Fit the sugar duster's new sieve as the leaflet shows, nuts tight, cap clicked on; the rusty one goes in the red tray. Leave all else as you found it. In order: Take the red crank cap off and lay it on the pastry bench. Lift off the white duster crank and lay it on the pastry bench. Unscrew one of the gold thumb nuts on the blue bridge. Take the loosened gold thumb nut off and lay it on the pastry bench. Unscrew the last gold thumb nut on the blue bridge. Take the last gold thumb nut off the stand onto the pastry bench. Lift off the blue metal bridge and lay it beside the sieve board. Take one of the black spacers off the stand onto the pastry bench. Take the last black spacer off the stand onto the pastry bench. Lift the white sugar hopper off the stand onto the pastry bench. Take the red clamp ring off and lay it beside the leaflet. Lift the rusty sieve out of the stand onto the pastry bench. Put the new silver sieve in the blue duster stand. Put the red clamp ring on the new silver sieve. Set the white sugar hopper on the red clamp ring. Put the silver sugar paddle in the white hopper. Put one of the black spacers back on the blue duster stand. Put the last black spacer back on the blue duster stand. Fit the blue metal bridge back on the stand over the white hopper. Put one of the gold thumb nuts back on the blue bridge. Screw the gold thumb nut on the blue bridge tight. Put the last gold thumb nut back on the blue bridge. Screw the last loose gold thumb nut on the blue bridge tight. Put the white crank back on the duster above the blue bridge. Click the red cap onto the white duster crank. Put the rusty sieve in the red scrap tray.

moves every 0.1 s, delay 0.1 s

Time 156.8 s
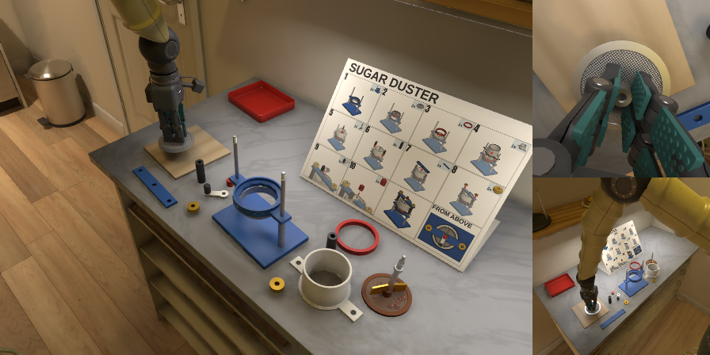C540 R443649469500600500491500400013e411484424

hold
hold
R506490493
R512479485
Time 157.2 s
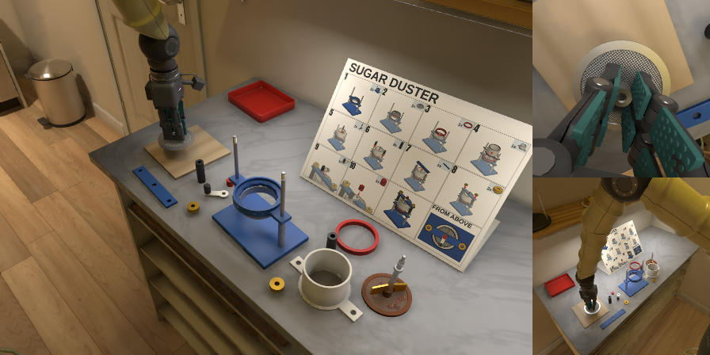C540 R443647468500600500491500400013e411483423

R518469478
R522464474
R524462472
R523463471
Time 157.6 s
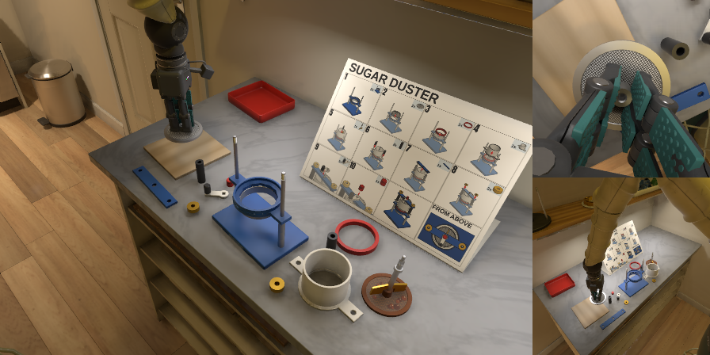C540 R451635459500600501491501400013e415473416

R524464470
R524464470
R525464470
R526464470
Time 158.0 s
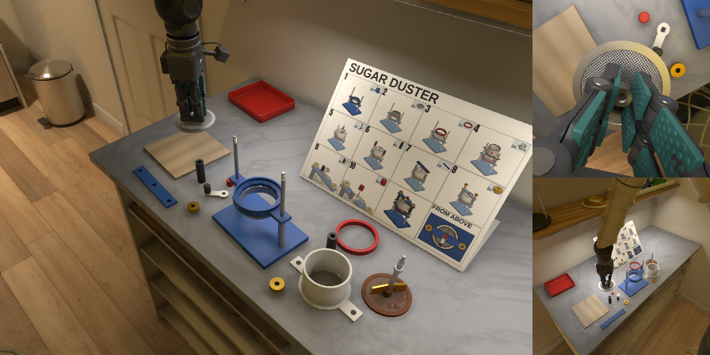C540 R461619446500600501491501400013e420459402

R528466468
R529468466
R530472465
R531477465
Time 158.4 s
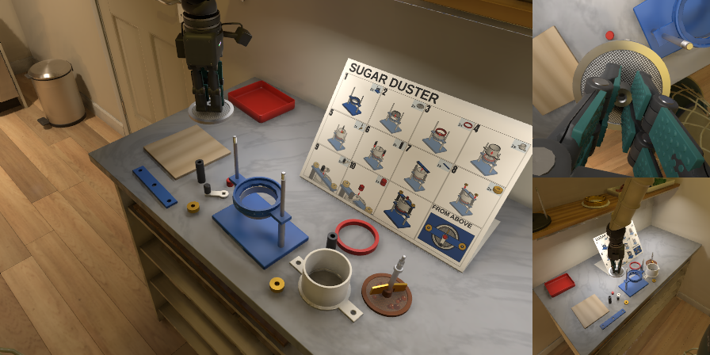C540 R475603430500600501491501400013e425445384

R532484464
R534493462
R532510465
R528526469
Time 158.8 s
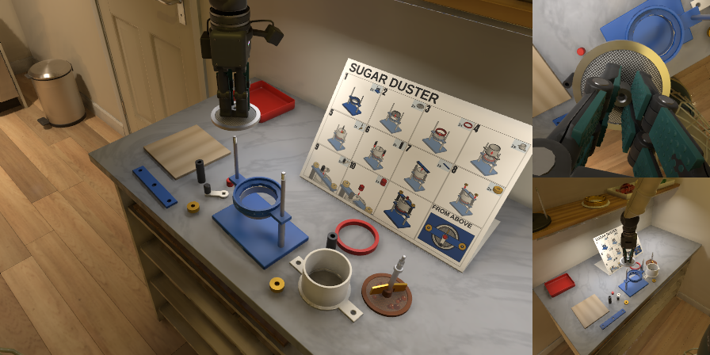C540 R489601414500600501491501400013e436442375

R521540476
R515546484
R509550490
R505548494
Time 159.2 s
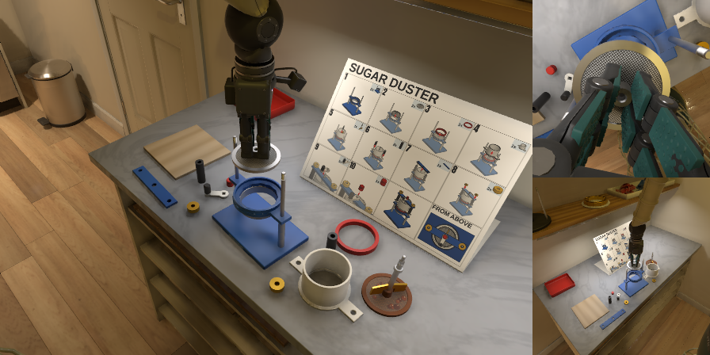C540 R495617406500600500491500400013e451449378

R502540497
R500528499
R499514499
hold
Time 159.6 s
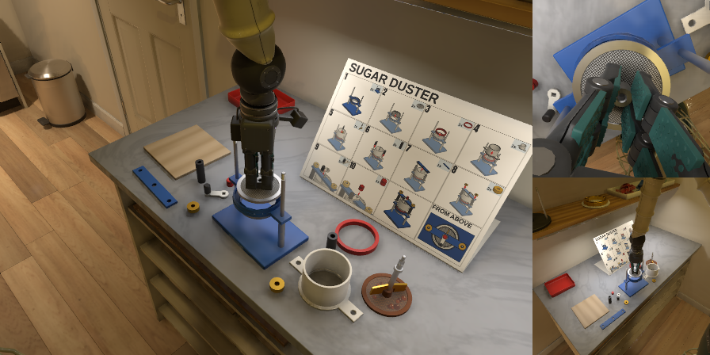C540 R497633405500600500491500400013e464460384

hold
hold
R499503501
R498506501
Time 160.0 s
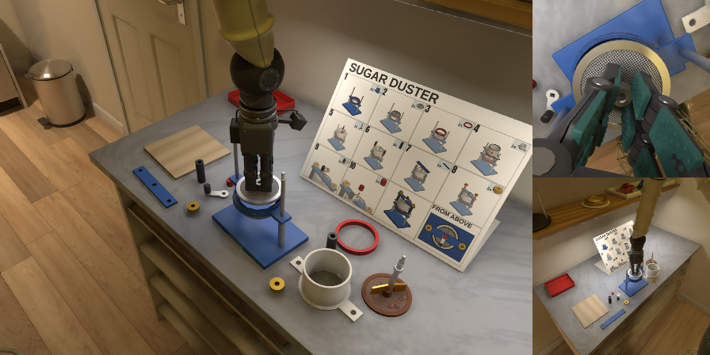C540 R496633405500600500491500400013e465461385

R498507501
R499507501
R499507500
R499506500
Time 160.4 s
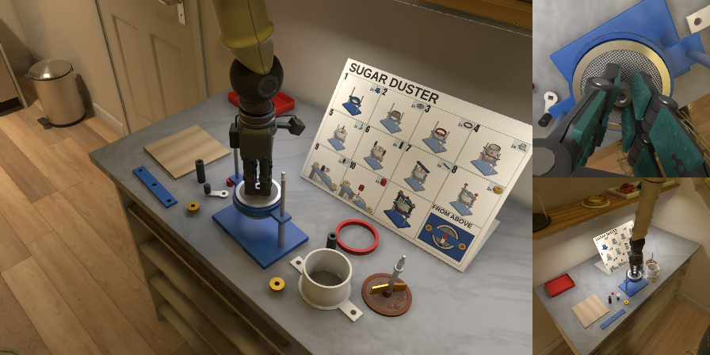C540 R496637405500600500491500400013e467464387

R499504500
hold
hold
R500500499500500500540
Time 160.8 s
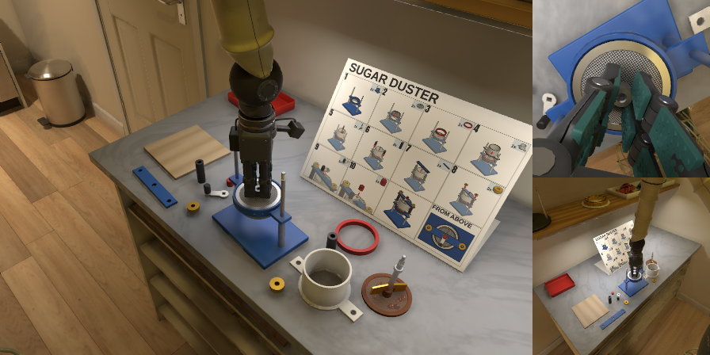C540 R496638405500600500491500400013e468464387

R500500500500500500540
R500500500500500500540
R500500500500500500540
R499500500500500500540
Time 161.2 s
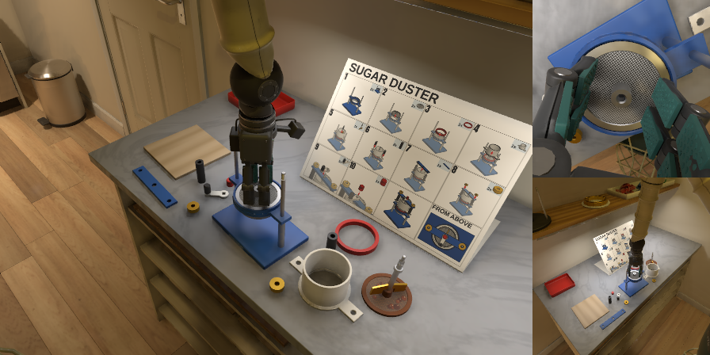C540 R496638405500600500491500400070e468464387

R499500500500500500533
hold
hold
R500493500
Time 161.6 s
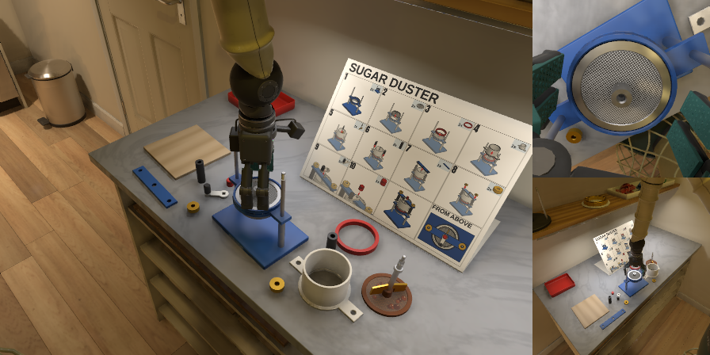C540 R496638405500600500491500400103e468465387

R499481500
R500468500
R502456500
R507450499
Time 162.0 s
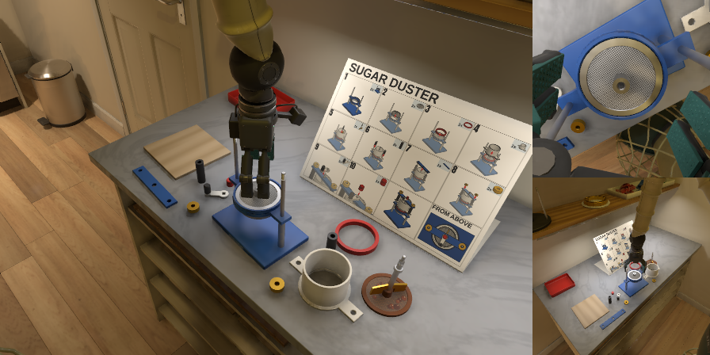C540 R496625405500600500491500400103e459455382

R515451498
R526464497
R537482497
R544503497
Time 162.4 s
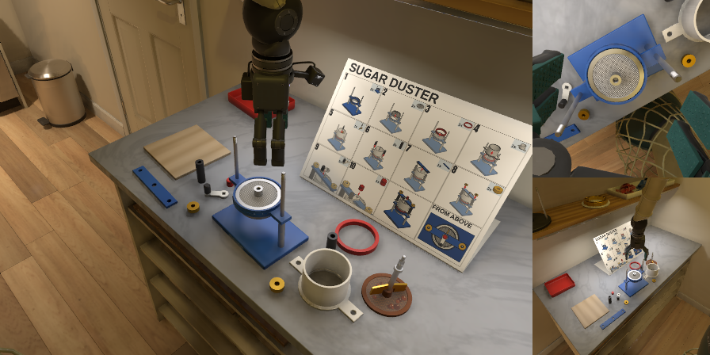C540 R504610404500600500491500400103e453448374

R546520497
R542531496
R537536495
R533539495
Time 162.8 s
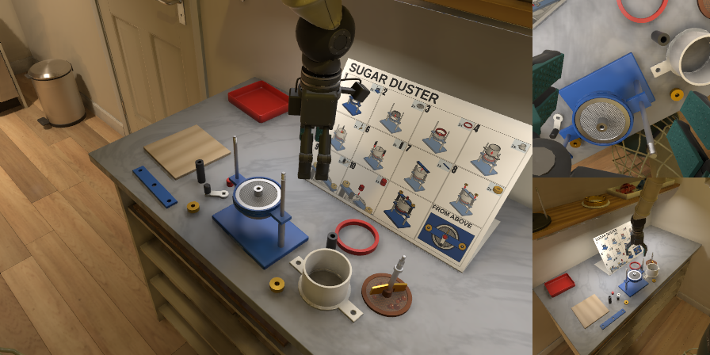C540 R525621402499600500491500400103e472459376

R530542496
R530545497
R529546498
R527547498
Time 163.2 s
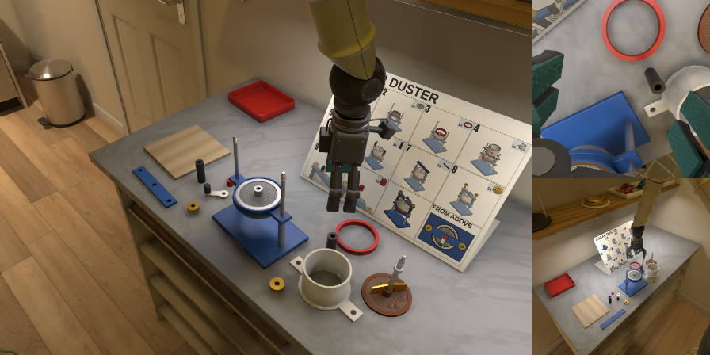C540 R538640400499600499491499400103e489475379

R524547497
R518542497
R510533498
R504521499
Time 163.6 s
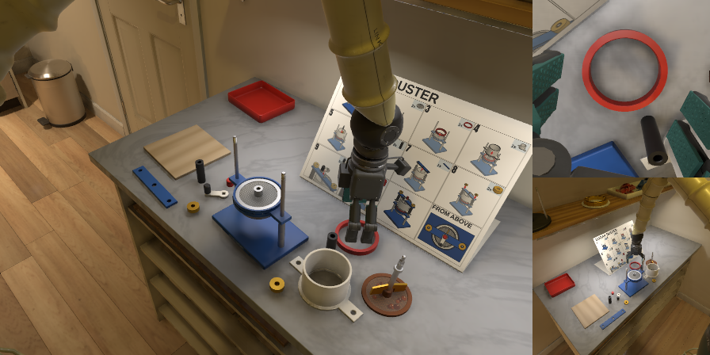C540 R547658399499600499491499400103e500491380

R500509500
hold
hold
hold
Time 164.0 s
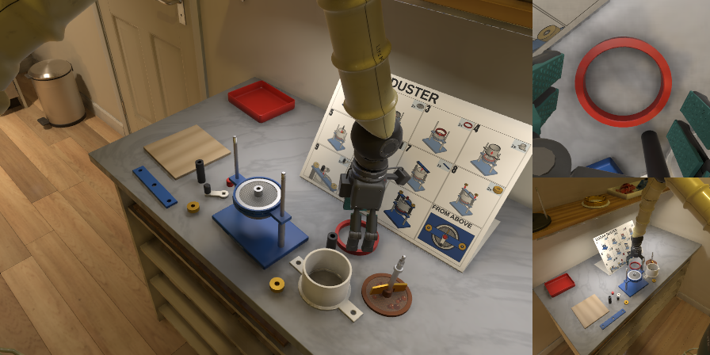C540 R547661399500600500491500400103e502493380

hold
R501505499
R501511499
R501513499
R501512499
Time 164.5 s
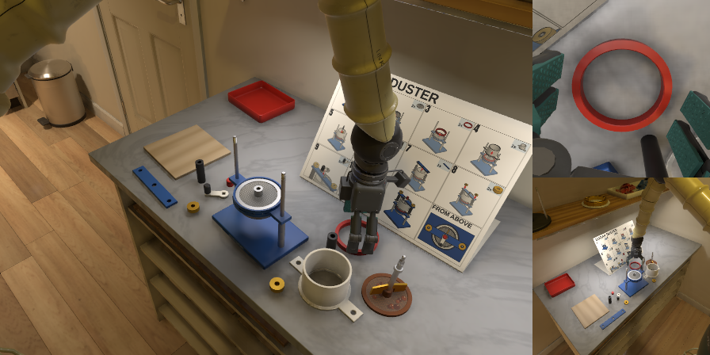C540 R547664399500600500491500400103e503496381

R500507500
hold
hold
hold
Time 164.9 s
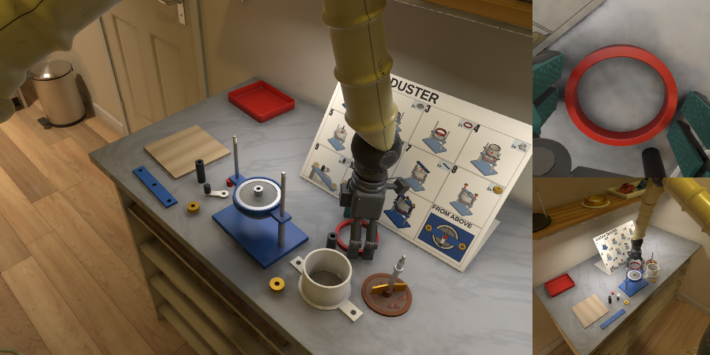C540 R548666398500600500491500400103e504498381

hold
hold
R500499500500500500483
hold
hold
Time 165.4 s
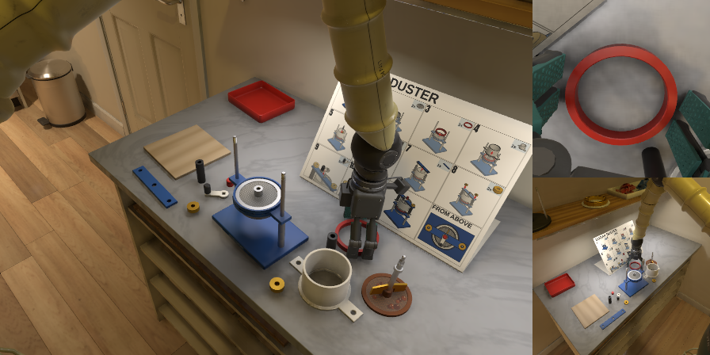C540 R548666398500600500491500400090e504498381

hold
R499497500
R500492500500500500494
R500484500
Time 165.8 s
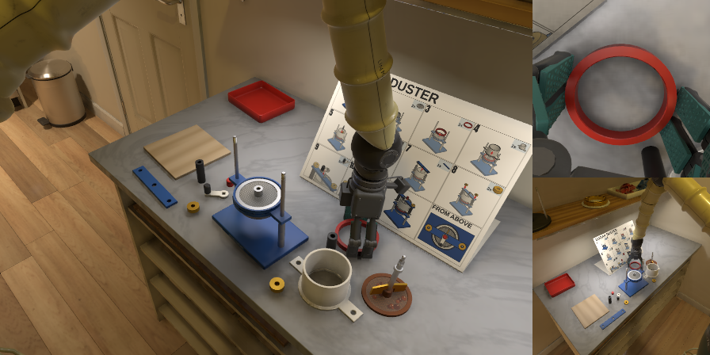C540 R548665398500600500491500400090e504497380

R499477500
R498475499
R499478500
R499485501
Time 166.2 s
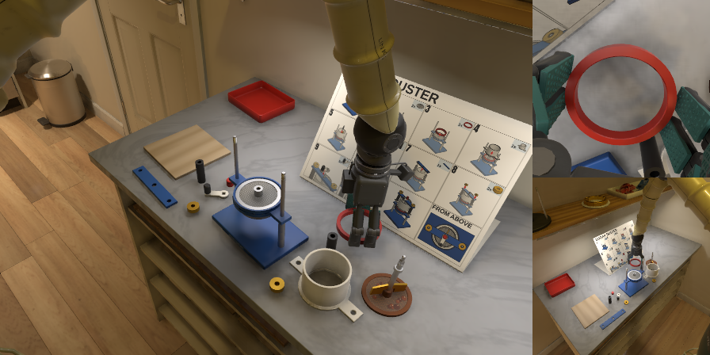C540 R548655398500600500491500400090e500489379

R500493500
hold
R500500500
hold
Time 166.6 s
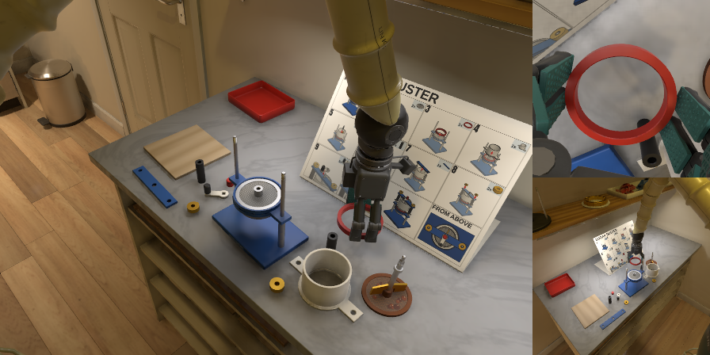C540 R548654398500600500491500400090e499488379

R496493500
R492481501
R485468502
R477459503
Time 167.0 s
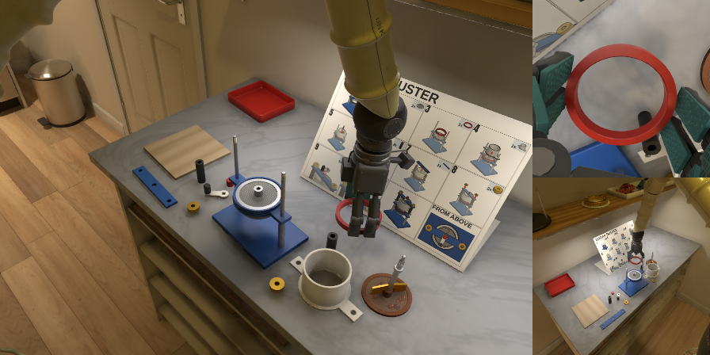C540 R545647399500600500491500400090e495481378

R473455504
R471455504
R470457504
R470457503
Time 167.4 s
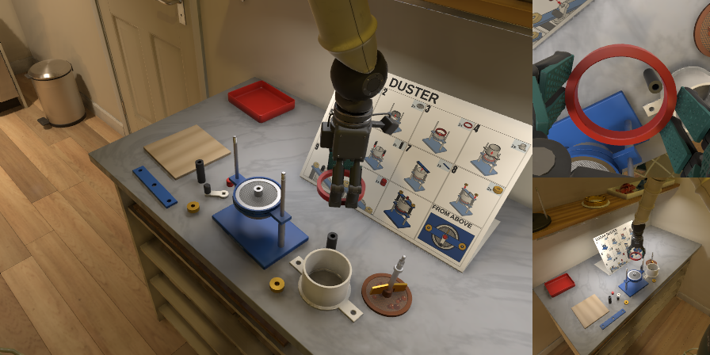C540 R534630400501600500491500400090e483469377

R468459502
R465462503
R462466504
R459470506
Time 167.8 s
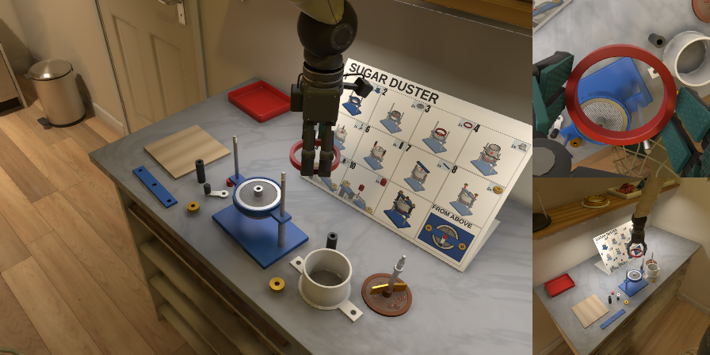C540 R518611402501600500491500400090e461451373

R458483506
R459502504
R466523503
R476540503
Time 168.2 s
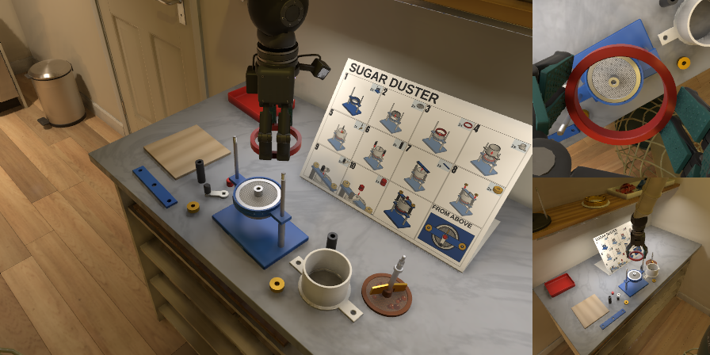C540 R501611404501600500491500400090e451448376

R485549502
R490550501
R493544501
R496532501
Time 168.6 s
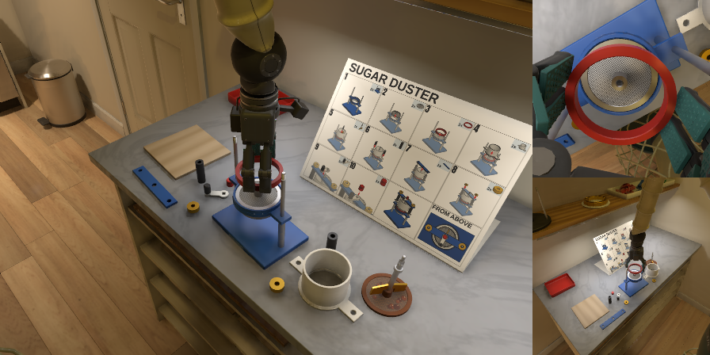C540 R496632405500600499491499400090e463460385

R498520501
hold
hold
R499499499
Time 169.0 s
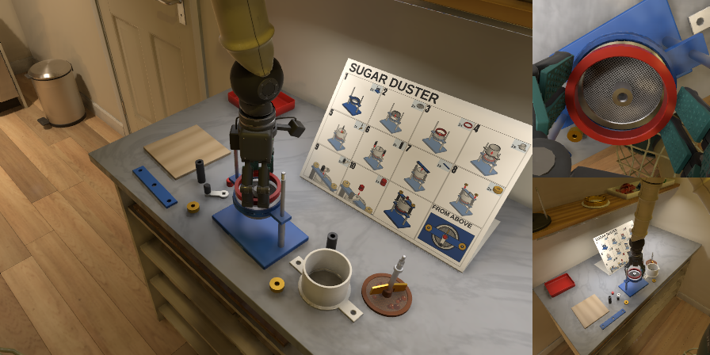C540 R496637405500600500491500400090e467464387

hold
R500501500
R501503500
R501505500
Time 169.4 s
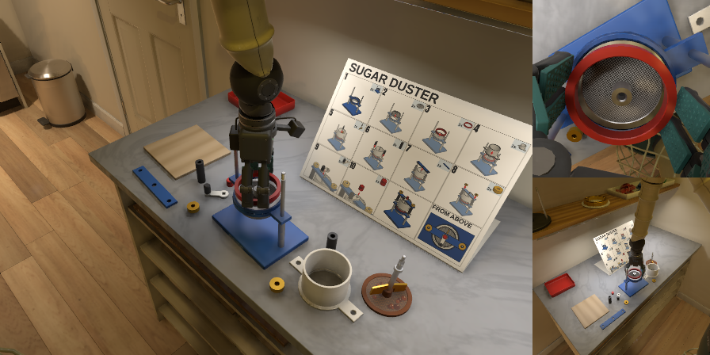C540 R496638405500600500491500400090e467464387

R500507500
R499505500
R500502500
hold
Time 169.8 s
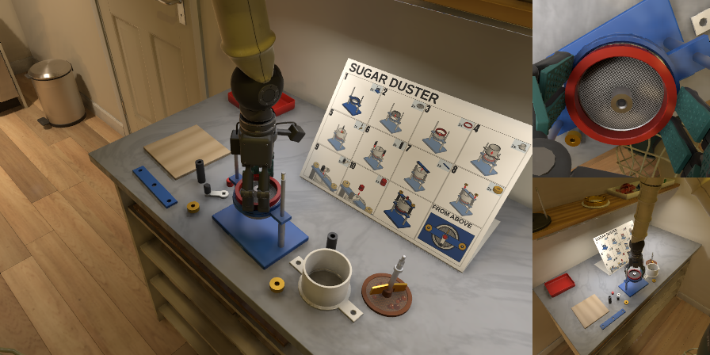C540 R496640405500600500491500400090e469466388

hold
hold
R499500500500500500514
R499500500500500500513
hold
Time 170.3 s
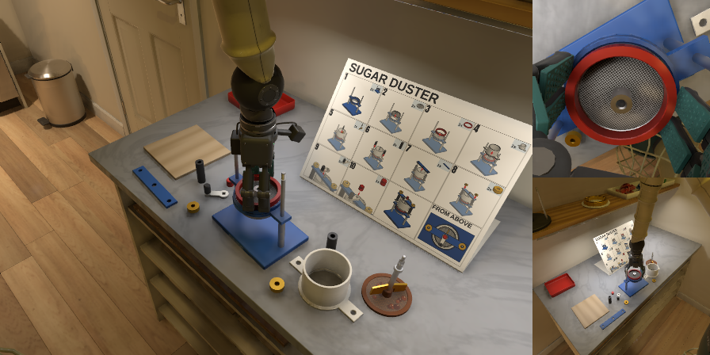C540 R496640405500600500491500400092e469466388

hold
R500493499500501500500
R501482498500503500500
R507477491500506500500
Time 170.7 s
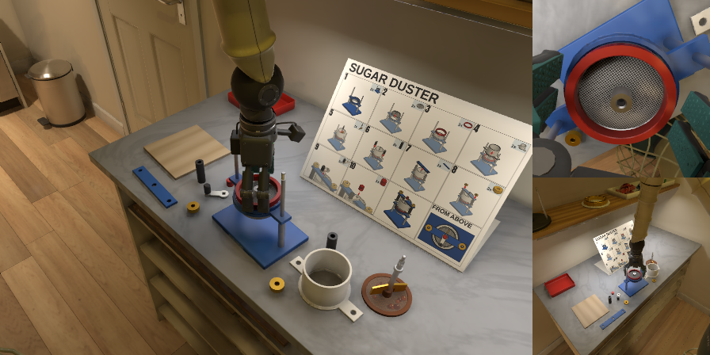C540 R496638405500600500490500401103e467463386

R516479481500511500500
R524488472500516500500
R528499468500518500500
R529507467500518500500
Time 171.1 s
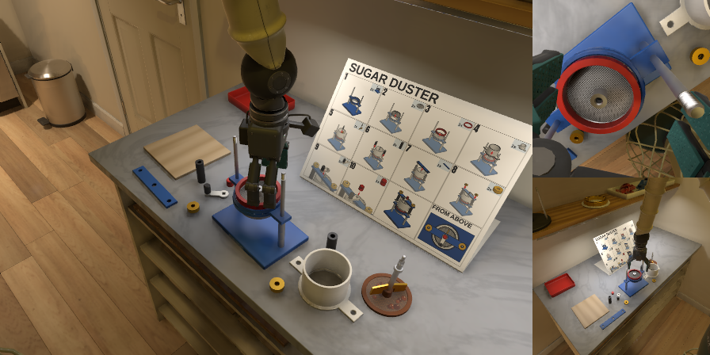C540 R502631398500600500475500403103e468459380

R528510468500518500500
R526511468499519499500
R525512468499519499500
R525516468500518500500
